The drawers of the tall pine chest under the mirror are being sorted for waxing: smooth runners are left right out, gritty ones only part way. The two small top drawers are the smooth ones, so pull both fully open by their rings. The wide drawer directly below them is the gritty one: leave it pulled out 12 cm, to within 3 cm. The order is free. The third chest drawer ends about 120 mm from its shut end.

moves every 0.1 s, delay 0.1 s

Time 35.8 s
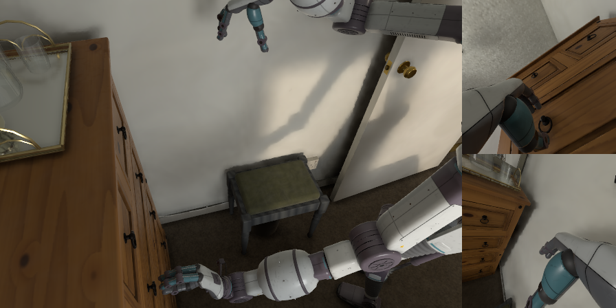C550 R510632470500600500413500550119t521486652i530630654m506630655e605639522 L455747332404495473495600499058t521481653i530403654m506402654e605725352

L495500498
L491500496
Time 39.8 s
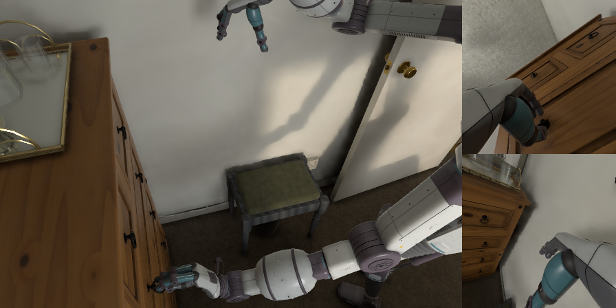C550 R510631470500600500413500550119t521486652i530630654m506630655e605638522 L452743332404495473495600499025t522467653i530423655m506419654e604725352

Lt500496500i500505500m500504500
Lt499495500i500505500m500504500
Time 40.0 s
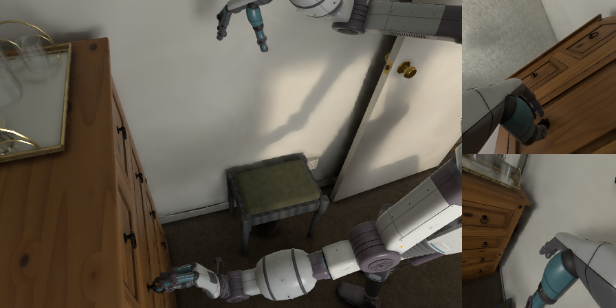C550 R510631470500600500413500550119t521486652i530630654m506630655e605638522 L452743332404495473495600499020t522464653i530426655m506422654e604725352

Lt499495500i500505500m500504500
Lt500495500i500505500m500504500
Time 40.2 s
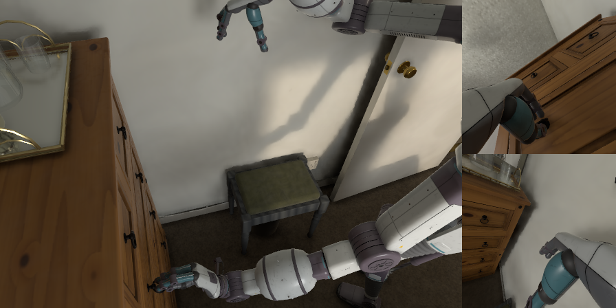C550 R510631470500600500413500550119t521486652i530630654m506630655e605638522 L452743332404495473495600499015t521462653i530429655m506424654e604725352

Lt500495500i500505500m500504500
Lt500495500i500505500m500505500
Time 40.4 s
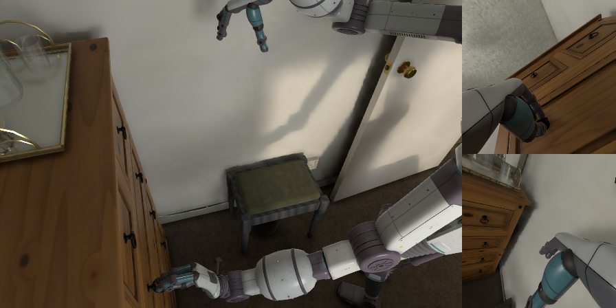C550 R510631470500600500413500550119t521486652i530630654m506630655e605638522 L452743332404495473495600499009t521459653i530432655m506427654e604725352

Lt500495500m500505500
Lt500495500m500505500
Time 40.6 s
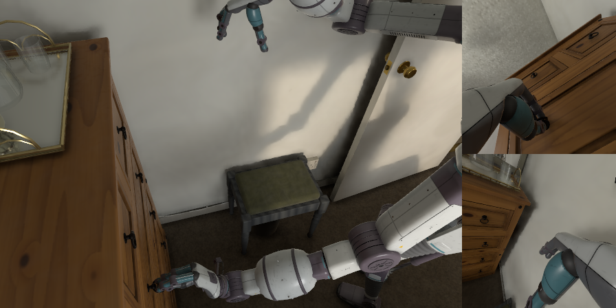C550 R510631470500600500413500550119t521486652i530630654m506630655e605638522 L452743332404495473495600499003t521456653i530435655m506430654e604725352

Lt500495500m500505500
L501500501t500495500m500501500
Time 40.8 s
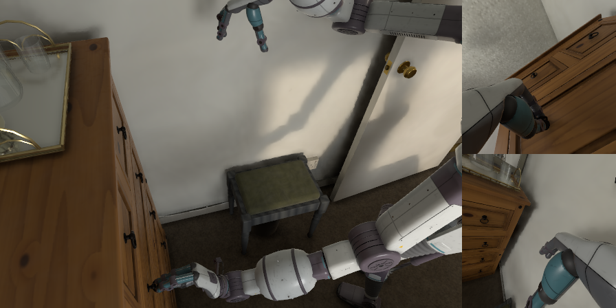C550 R510631470500600500413500550119t521486652i530630654m506630655e605638522 L452743332404495473495600499000t521453654i530435655m506432655e604725352

L503501501t501492497i500507497m500502498
L506501502t502482492i499514494m500506496
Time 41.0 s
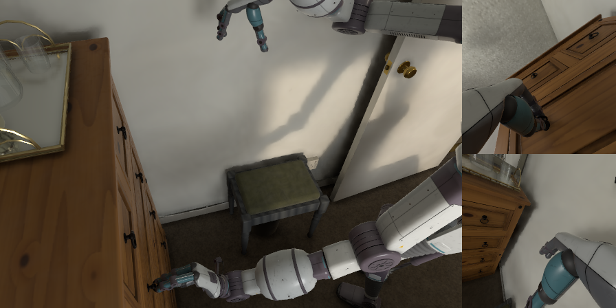C550 R510631470500600500413500550119t521486652i530630654m506630655e605638522 L453743332404495473495600498000t521452654i530435655m506432655e604725352

L510501503t503473488i499520491m501511494
L517501505
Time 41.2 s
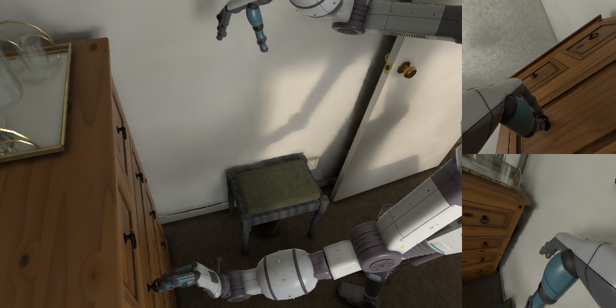C550 R510631470500600500413500550119t521486652i530630654m506630655e605638522 L454743332404495473495600498000t521450652i529436654m506433654e605726352

L524501505t504476490
L531500507
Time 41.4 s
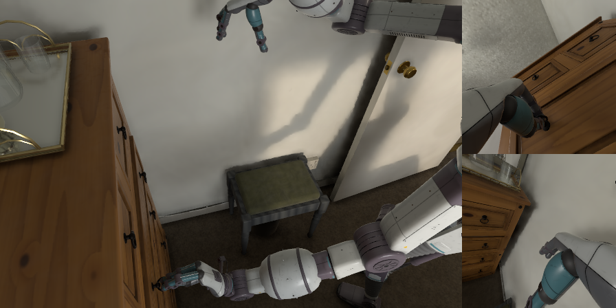C550 R510632470500600500413500550119t521486652i530630654m506630655e605638522 L457743333404495473495600498000t521449652i528437654m506433654e609727352

L539500509i500519492
L543500510
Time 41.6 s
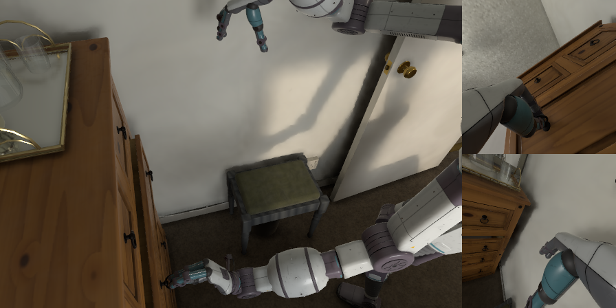C550 R510632470500600500413500550119t521486652i530630654m506630655e605639522 L463742335404495473495600498000t521449652i528437654m507433654e616729353

L539501509
L530502509i496519491
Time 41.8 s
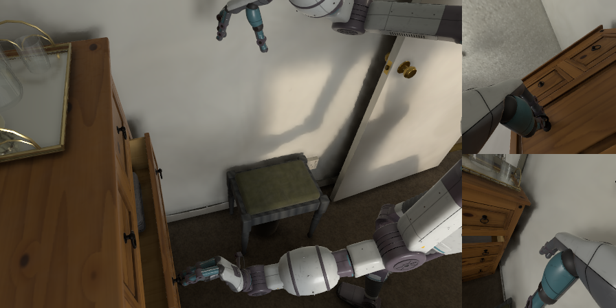C550 R510632470500600500413500550119t521486652i530630654m506630655e605639522 L472742336404495473495600499000t523449652i533438655m507434654e626732355

L522502507
L515502506
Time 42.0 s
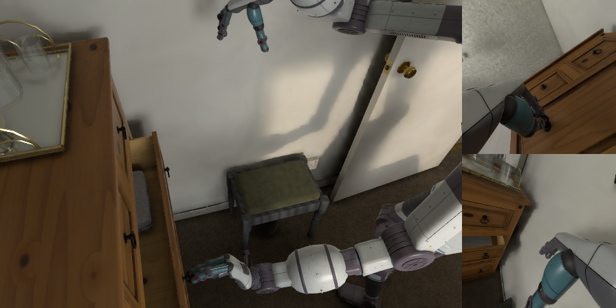C550 R510631470500600500413500550119t521486652i530630654m506630655e605638522 L478742338404495473495600499000t522449652i531438654m507434654e632733356

L511502504
L508501503
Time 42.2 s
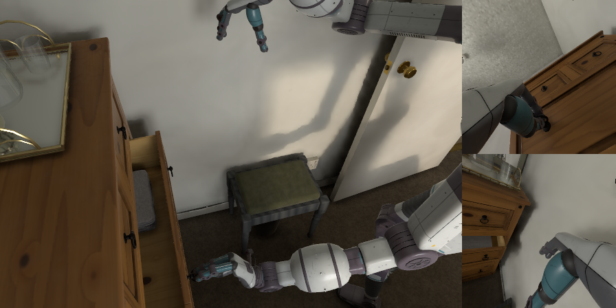C550 R510632470500600500413500550119t521486652i530630654m506630655e605639522 L480742339404495473495600498000t521449652i529438654m507434654e636733357

L506502502
hold
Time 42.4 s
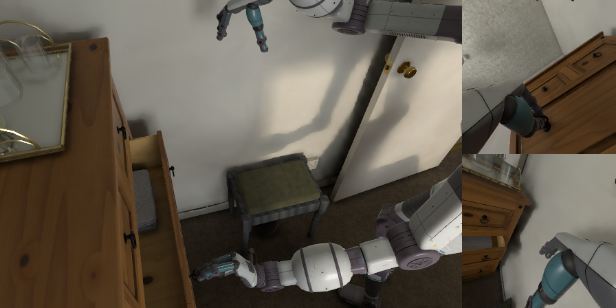C550 R510631470500600500413500550119t521486652i530630654m506630655e605639522 L481742339404495473495600498000t521449652i529438654m507434654e637733357

Lt505476490
hold
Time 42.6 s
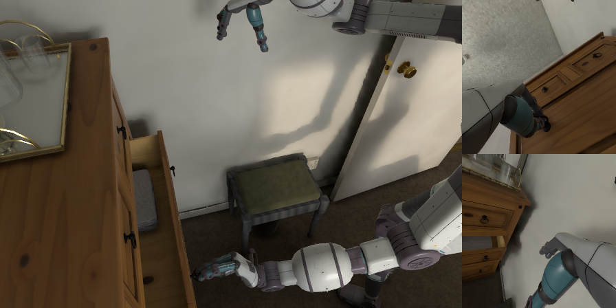C550 R510631470500600500413500550119t521486652i530630654m506630655e605638522 L481742339404495473495600498000t521449652i529438654m507434654e637734357

Lt503485494i500511495m500506497
L501502501t500498499i500502499m500501499
Lt500501500i500499500m500499500
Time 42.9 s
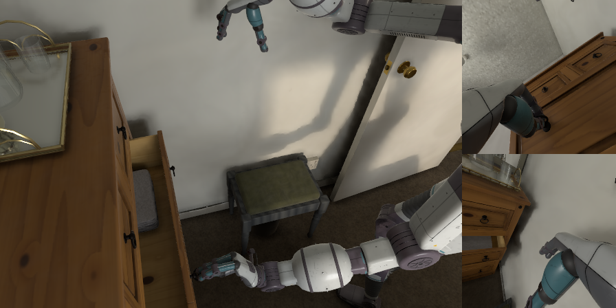C550 R510631470500600500413500550119t521486652i530630654m506630655e605638522 L481742339404494473495600498000t521449652i529438654m507434654e637734357

R500500500 L501502502
L503502502t500500499
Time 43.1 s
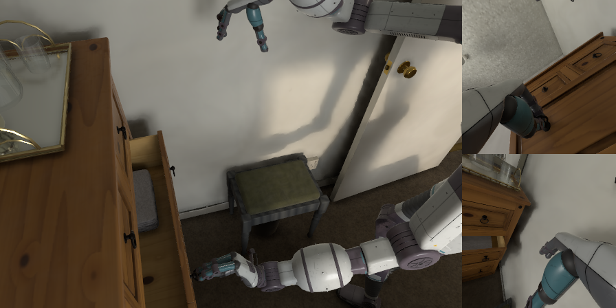C550 R510631470500600500413500550119t521486652i530630654m506630655e605639522 L481742339404495473495600498000t521450652i530436655m506432654e637734357

L506502502t500500499i500500499m500499500
L509502502t500503500i500496500m500496500
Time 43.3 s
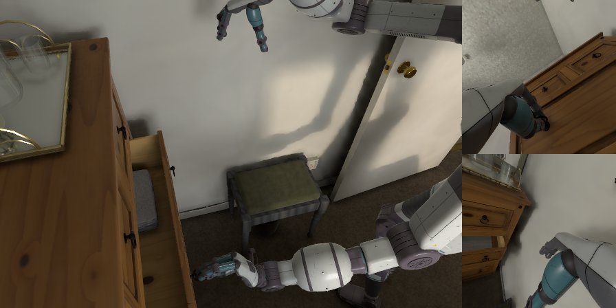C550 R510631470500600500413500550119t521486652i530630654m506630655e605638522 L482743340404495473495600498000t520451652i529435655m506432654e638734357

L513501503t501508501i500491499m500491500
L515497505t501513501i500481500m500488500
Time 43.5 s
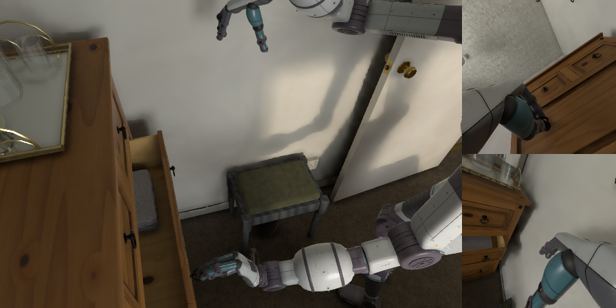C550 R510631470500600500413500550119t521486652i530630654m506630655e605638522 L483743340404495473495600499002t520454652i530433655m506430654e639734357

L513488509t501516500i500482498m500488500
L507478515t500513500i500487500m499489500
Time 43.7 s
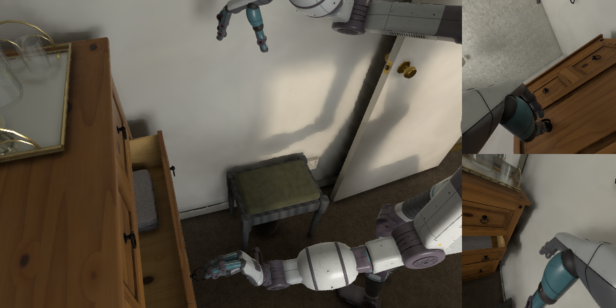C550 R510631470500600500413500550119t521486652i530630654m506630655e605639522 L486743341404495473495600499015t521460653i530425654m506423654e643734358

L502472523t500511500i500492500m499490500e512500504
L499467529t500510500i500493501m500489500e508500499
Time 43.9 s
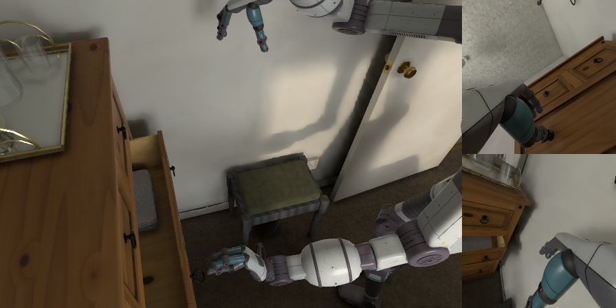C550 R510631470500600500413500550119t521486652i530630654m506630655e605638522 L488738344404495473495600499034t521470653i530414654m506416654e646734360

L497465535t500510500i500491500m500489500e505500500
L495465539i500493500e500500500
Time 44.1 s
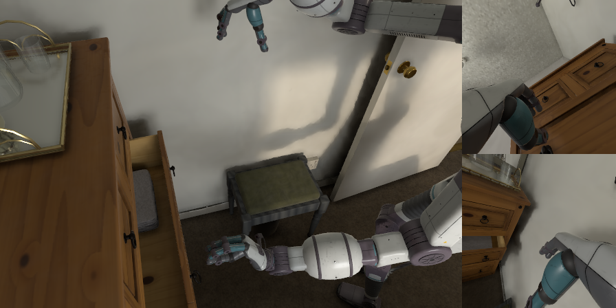C550 R510631470500600500413500550119t521486652i530630654m506630655e605638522 L488731350404495473495600499045t521475653i530410654m506410654e648734360

L492466540t500503500m500497500e495500506
L489468540e490500507
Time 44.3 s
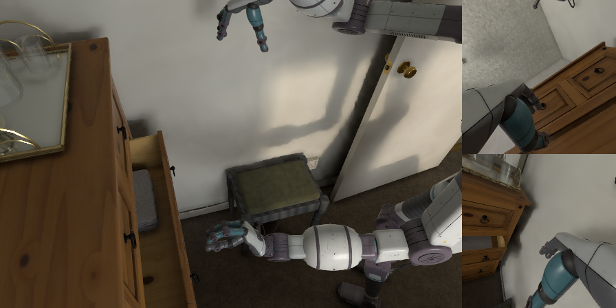C550 R510631470500600500413500550119t521486652i530630654m506630655e605638522 L487723359404495473495600499057t521481653i530404654m506403654e649734361

L487469540e487500510
L485469539e483500508
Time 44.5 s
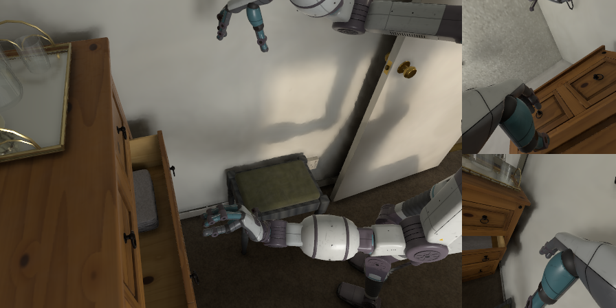C550 R510631470500600500413500550119t521486652i530630654m506630655e605638522 L484716368404495473495600499058t521482653i530403654m506403654e647734363

L483471539e479499512
L481472538e476498514
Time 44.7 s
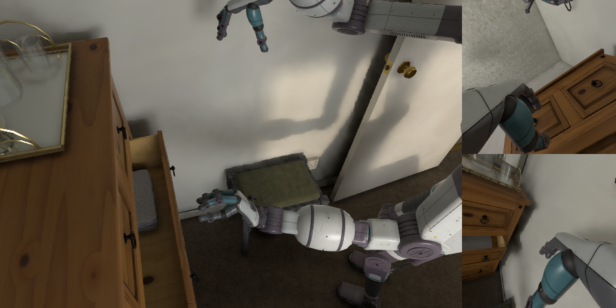C550 R510631470500600500413500550119t521486652i530630654m506630655e605638522 L481710376404495473495600499058t521481653i530403654m506403654e643734365

L480473537e474497513
L479474537
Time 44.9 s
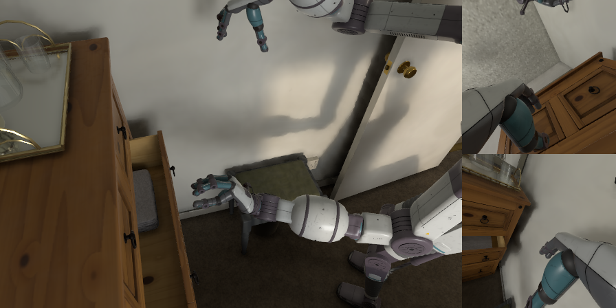C550 R510631470500600500413500550119t521486652i530630654m506630655e605638522 L477703384404495473495600499058t521481653i530403654m506403654e638734369

L478474538e471494515
L476475539e468493514
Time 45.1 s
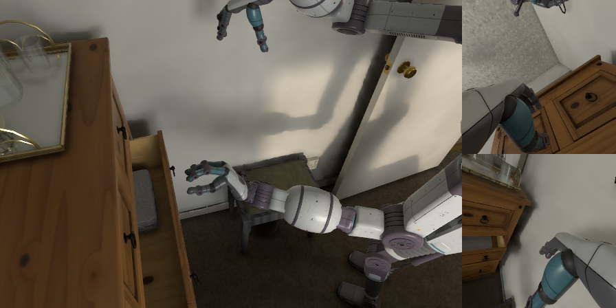C550 R510631470500600500413500550119t521486652i530630654m506630655e605639522 L472698392404495473495600499058t521481653i530403654m506403654e632733373

L474478538
L472480537
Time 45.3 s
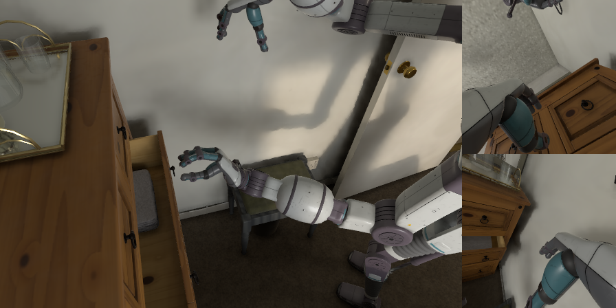C550 R510631470500600500413500550119t521486652i530630654m506630655e605638522 L467692401404495473495600499058t521481653i530403654m506403654e625731376

L469482537e462486517
L465486536e457484512
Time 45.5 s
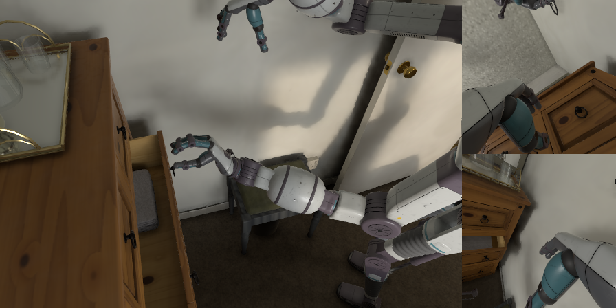C550 R510631470500600500413500550119t521486652i530630654m506630655e605639522 L461688409404495473495600498058t521481653i530403654m506403654e618729382

L461489531
L459491526
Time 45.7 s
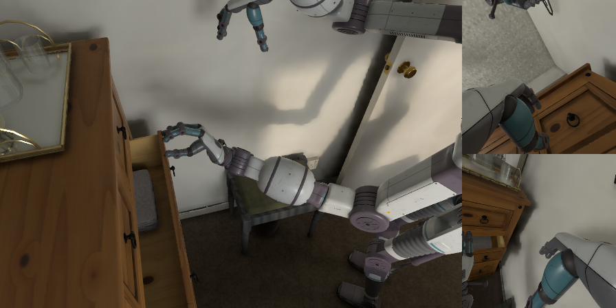C550 R510631470500600500413500550119t521486652i530630654m506630655e605638522 L453684417404494473494600498058t521481653i530403654m506403654e609725385

L457492520
L459496513
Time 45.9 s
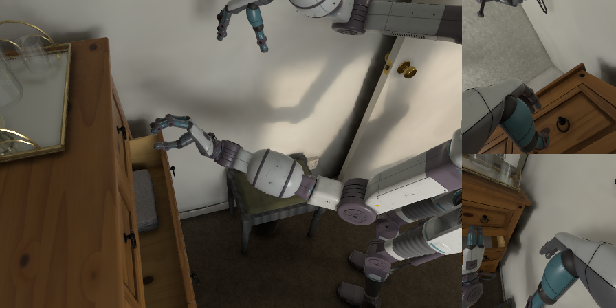C550 R510631470500600500413500550119t521486652i530630654m506630655e605639522 L444682423404494473494600498058t521481653i530403654m506403654e599720389

L464499504
L470500497
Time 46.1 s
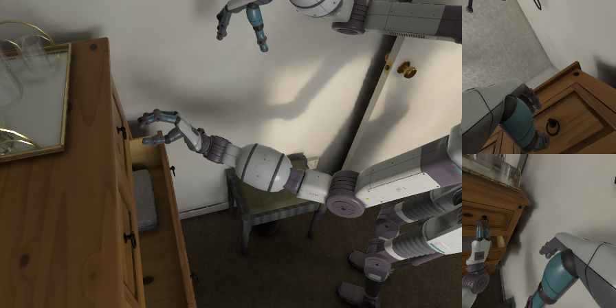C550 R510631470500600500413500550119t521486652i530630654m506630655e605639522 L435681426404494473494600498058t521481653i530403654m506403654e590715392

L476499494
L481499495
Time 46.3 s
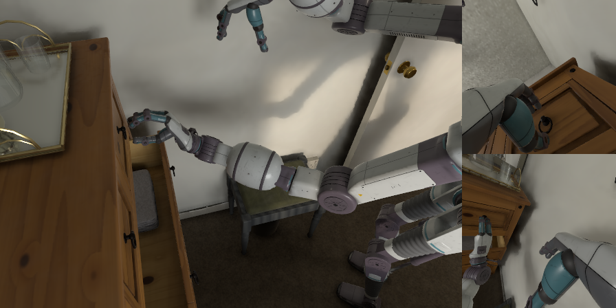C550 R510632470500600500413500550119t521486652i530630654m506630655e605639522 L428681425404494473494600498058t521481653i530403654m506403654e584711392

L486498497
L491496498
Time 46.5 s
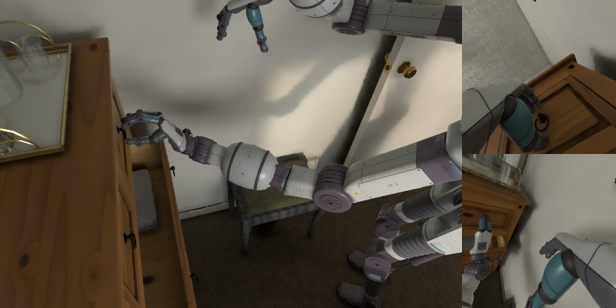C550 R510631470500600500413500550119t521486652i530630654m506630655e605639522 L424681424404494473494600498058t521481653i530403654m506403654e580708392

L495493497
L494490496
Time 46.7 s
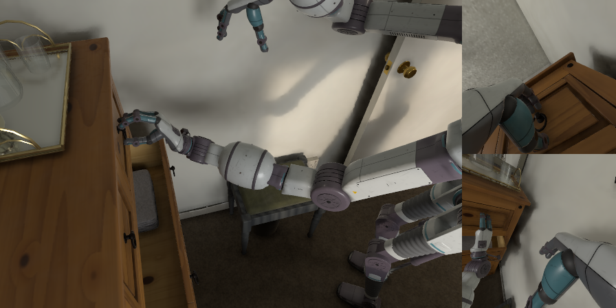C550 R510631470500600500413500550119t521486652i530630654m506630655e605639522 L423680424404495474495600498059t520482653i530403654m506403654e579707392

L495491497t502496500
L496492497t502492500
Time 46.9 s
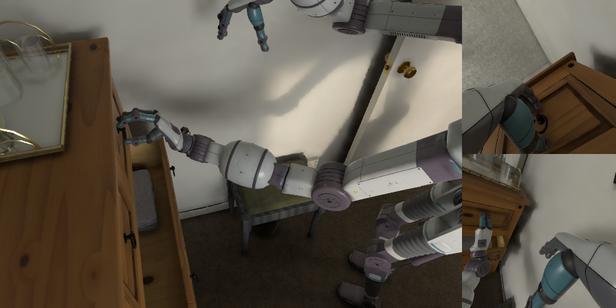C550 R510631470500600500413500550119t521486652i530630654m506630655e605639522 L423679424404496474497600499065t520488653i530403654m506403654e579708392

L498494497t502490500
L500495498t502489500
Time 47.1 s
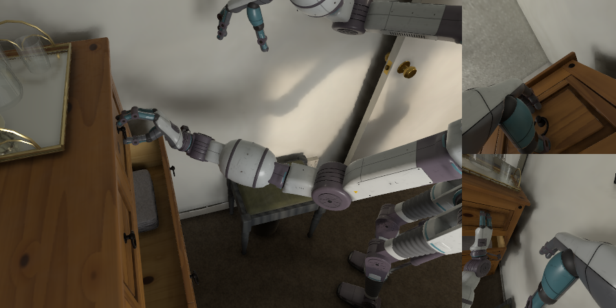C550 R510631470500600500413500550119t521486652i530630654m506630655e605638522 L422678424404497474497600499065t521489653i530403654m506403654e579708393

L503496500t501489500
L506496501t501488500
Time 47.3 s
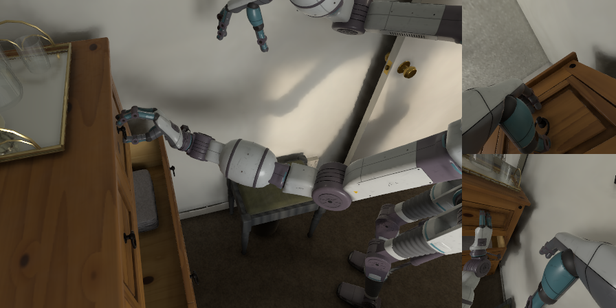C550 R510631470500600500413500550119t521486652i530630654m506630655e605639522 L423677424404497474497600499063t522486653i530403654m506403654e580708393

L508495502e503503496
L509496502t501487500
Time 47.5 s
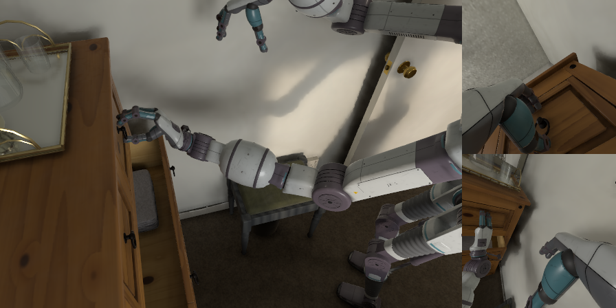C550 R509632470500600500413500550119t521486652i530630654m506630655e605639522 L423677424404496474496600499063t522486653i530403654m506403654e580709392

L508498502t501486499
L505500501t501484499
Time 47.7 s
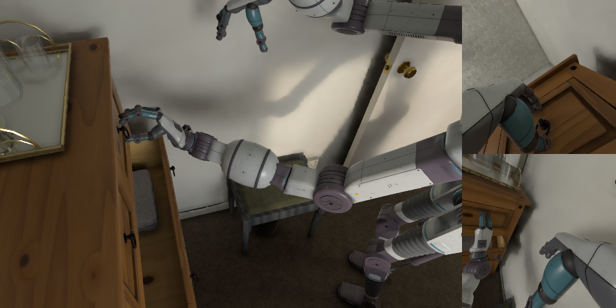C550 R510631470500600500413500550119t521486652i530630654m506630655e605638522 L425676424404496473496600499064t522487654i530403654m506403654e581709392

L503505500t499499500
L502506500t499506500
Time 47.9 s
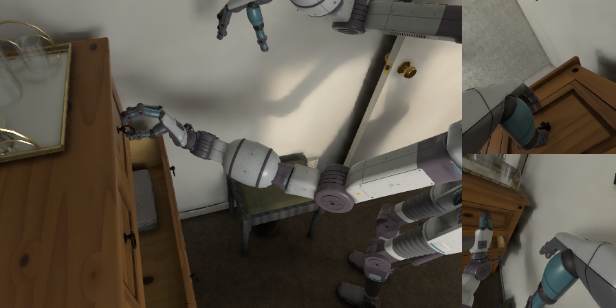C550 R510631470500600500413500550119t521486652i530630654m506630655e605638522 L427675425404495473495600499051t523474653i530403654m506403654e582710392

Lt499508500
L500500500
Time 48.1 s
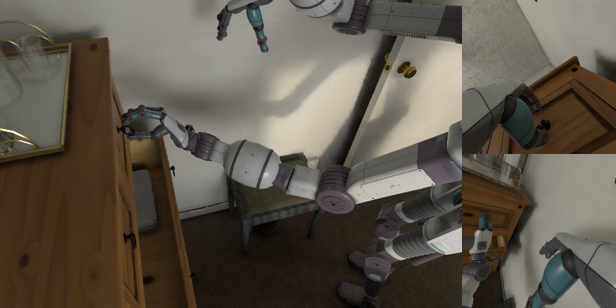C550 R510632470500600500413500550119t521486652i530630654m506630655e605639522 L427677425404495474495600498053t522476653i530403654m506403654e583710391

Lt500503500
hold
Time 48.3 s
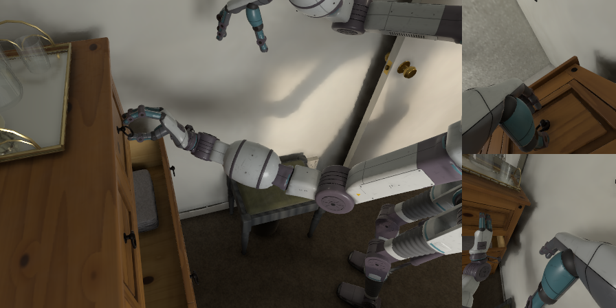C550 R510632470500600500413500550119t521486652i530630654m506630655e605639522 L427677425404495473495600498057t521480653i530403654m506403654e583710392

hold
Lt500497500i500502500m500502500
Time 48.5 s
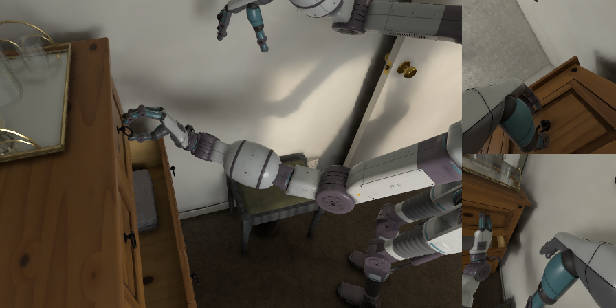C550 R510631470500600500413500550119t521486652i530630654m506630655e605639522 L427677425404495473495600498058t521481653i530403654m506403654e583710391

Lt500495500i500505500m500505500
Lt500495500
